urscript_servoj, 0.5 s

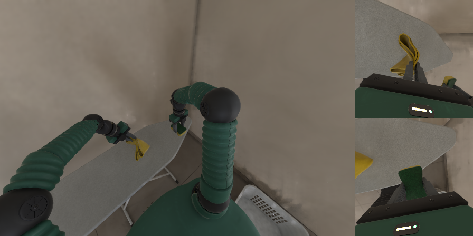R joints 40 21 16 108 -7 52 -20, 424 -381 208, 0 0 -100, -1 -100 0, 52. L joints -5 46 32 74 -1 54 26, 548 -122 222, 0 -40 -91, 0 -91 40, 8. Torso joints 717. Base. Head -43 49. Camera 91 -57 841, 48 -45 -75, -68 -73 0
servoj([0.6919, 0.3635, 0.2739, 1.8898, -0.1258, 0.9041, -0.3451]) # right
rq_move(135) # right
servoj([-0.0847, 0.7957, 0.5515, 1.2842, -0.0141, 0.9463, 0.4591]) # left
rq_move(236) # left
set_torso([0.717])
set_base([0.000, 0.000, 0.0000])
set_head([-0.7512, 0.8509])

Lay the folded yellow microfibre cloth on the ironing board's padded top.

servoj([0.6135, 0.3925, 0.2819, 1.8893, -0.1410, 0.8772, -0.2500]) # right
rq_move(138) # right
servoj([0.1325, 0.8093, 0.5657, 1.5014, 0.0119, 0.7988, 0.2484]) # left
rq_move(245) # left
